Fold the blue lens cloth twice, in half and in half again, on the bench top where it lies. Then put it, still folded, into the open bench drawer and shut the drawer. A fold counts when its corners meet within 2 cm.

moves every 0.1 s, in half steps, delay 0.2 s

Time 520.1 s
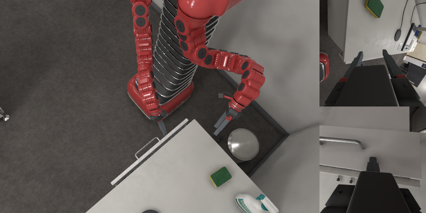C569 R539828324541562433582507556000e506785419 L590770319460574446470434431060e622745398

R521494477
R516496484
R513498488
R513496488
R514496486
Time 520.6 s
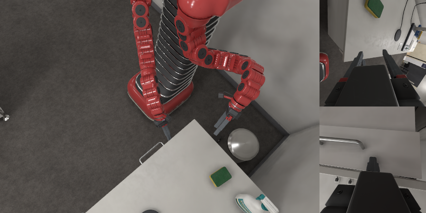C569 R544828319541562433582507556000e508782414 L590770319460574446470434431060e622745398

R512496486
hold
hold
hold
R501498504
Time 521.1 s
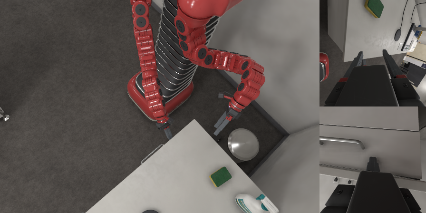C569 R547828316541562433582507556000e509779411 L590770319460574446470434431060e622745398

hold
R502498502
R504496499
R504496497
R504496497
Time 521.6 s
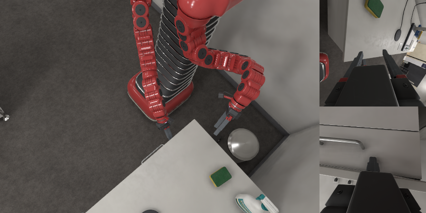C569 R547828316541562433582507556000e509779411 L590770319460574446470434431060e622745398

hold
hold
R491494511500500498540
R481492523
R471492536
